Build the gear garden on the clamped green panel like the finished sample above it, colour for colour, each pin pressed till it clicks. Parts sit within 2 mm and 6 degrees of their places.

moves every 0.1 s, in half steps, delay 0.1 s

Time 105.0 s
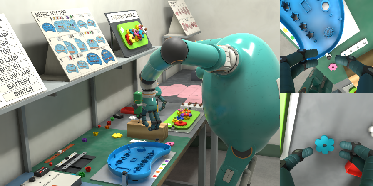C515 R515659766501600500400501497055t500463634i512535636m488535635e578575797 L505637632500600500455500589033t500526629i512476631m488476631e526544570

hold
R502512504499502501500
R503524508
R505528507
R501526501
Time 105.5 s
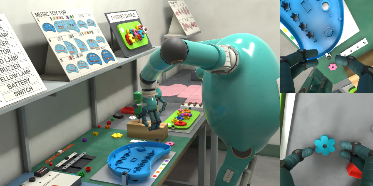C515 R516662767500600500400500498055t500463634i512535636m488535635e579576797 L505637633500600500455500589033t500526629i512476631m488476631e526544570

R500526500
R503526500
R503516500
Rm500501500
hold
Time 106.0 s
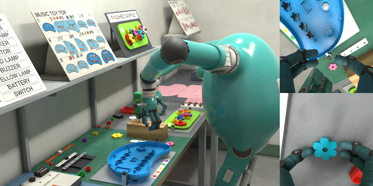C515 R516666767500600500400500498055t500463633i512536635m488535635e579579796 L505637633500600500455500589033t500526629i512476631m488476631e526544570

hold
Rt500503499i500496496m500496496
Rt500506497i500495496m500495496
Rt500505497i500494497m500495497
Ri500495499m500496499
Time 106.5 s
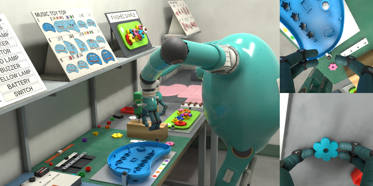C515 R517667767501600500400501498048t500466630i512532631m488531631e579580796 L505638633500600500455500589033t500526629i512476631m488476631e526544570

Rt500500502i500495500m500495500
Rt500499503i500499500m500499500
Rt500502502i500499499m500498499
Rt500505500i500497498m500497498
Rt500505500i500496498m500496498
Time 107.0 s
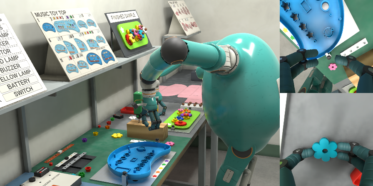C515 R516667767500600500400500498045t500467631i512530631m488529631e579580796 L505637633500600500455500589033t500526629i512476631m488476631e526544570

Rt500505499i500495499m500495499
Rt500506498
R500502500
R499492501m500495499
R503478500
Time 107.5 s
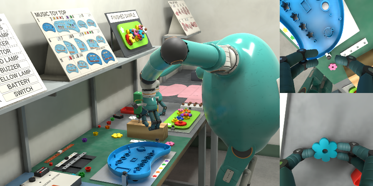C515 R516667767500600500400500498044t500468630i512529630m488529630e579580796 L505637633500600500455500589033t500526629i512476631m488476631e526544570

R518466492500498500500
R540464480500492500500
R568464465500482500500e531466528
R593462455500474500500e538462532
R608464450500468500500
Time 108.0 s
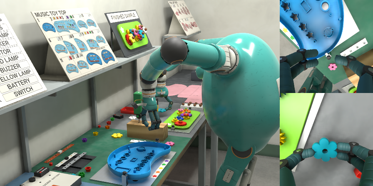C515 R528658762499600500401500488044t500468630i512529630m488528631e584574801 L505637633500600500455500589033t500526629i512476631m488476631e526544570

R617472447500464497500
R613480452500466497500
R602490458500472497500
R572502472500482497500
R542510481499492499500
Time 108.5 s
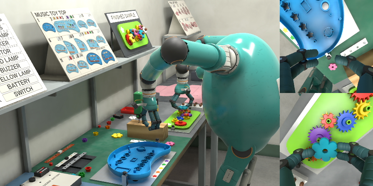C515 R556652749500600501408500460044t500468630i512529630m488528631e594569808 L505637633500600500455500589033t500526629i512476631m488476631e526544570

R517508491
R506502497
hold
hold
R496504504500502500500
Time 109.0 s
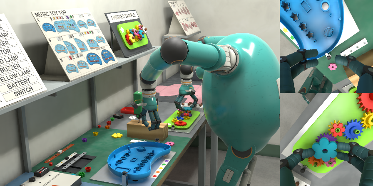C515 R560653747500600500409500458044t500468630i512529630m488528631e595570808 L505637633500600500455500589033t500526629i512476631m488476631e526544570

R495508506500506500500e496498499
R496510504
R496510502
R499510501
R500510500
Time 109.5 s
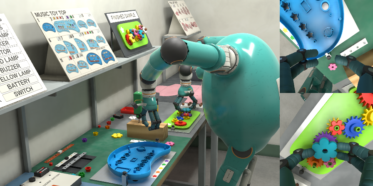C515 R559655748500600500408500461044t500468630i512529630m488528631e595570808 L505637633500600500455500589033t500526629i512476631m488476631e526544570

R500512500
R500516500
R499514501
hold
hold
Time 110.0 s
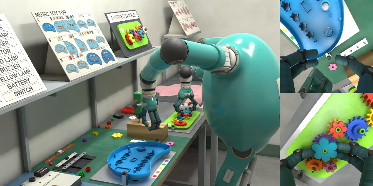C515 R559658748500600500408500461043t500468630i512528630m488528631e594572808 L505637633500600500455500589033t500526629i512476631m488476631e526544570

R499500501t500505498i500497499m500496499
R499498501t500502500i500499500m500499500
Rt500499501i500501500m500501500
R499494501t500498502i500502500m500502500
R501478501t500497505i500503501m500503500
R503460500
